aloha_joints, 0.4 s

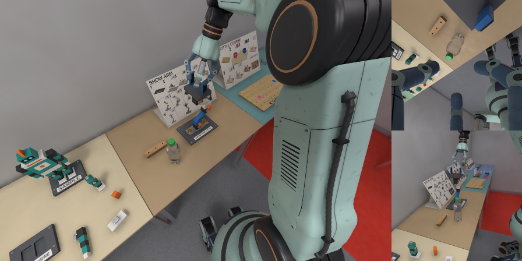R joints 5 19 75 19 86 137, 493 39 424, -11 33 -94, -82 -56 -10, 54, tips 0 -35 147, 30 17 147, -31 17 146. Torso joints 262. Base. Camera 42 188 780, 55 -18 -82, -30 -95 0
[0.086, 0.334, 1.315, 0.336, 1.499, 2.389, 0.38, 0.000, -0.035, 0.147, 0.030, 0.017, 0.147, -0.031, 0.017, 0.146, 0.262, 0.000, 0.000, 0.000]

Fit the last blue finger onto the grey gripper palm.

[0.025, 0.351, 1.222, 0.020, 1.427, 2.723, 0.38, 0.000, -0.035, 0.147, 0.030, 0.017, 0.147, -0.031, 0.017, 0.146, 0.262, 0.000, 0.000, 0.000]
